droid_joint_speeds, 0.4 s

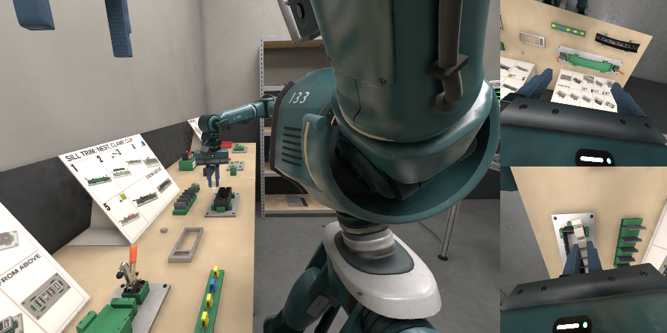R joints 107 76 -114 127 -91 81 -51, 348 -311 111, 0 1 -100, 98 18 1, 14. L joints 141 43 -96 94 131 -115 58, 359 211 456, 0 0 -100, 0 100 0, 110. Torso joints 417. Base. Camera 193 468 386, 3 -96 -27, -100 -2 -2

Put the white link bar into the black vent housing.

[-0.16, 0.35, -0.08, 0.03, -0.24, -0.11, 0.13, 0.91, 0.00, 0.00, 0.00, 0.00, 0.00, 0.00, 0.00, 0.00, 0.000, 0.000, 0.000, 0.000]
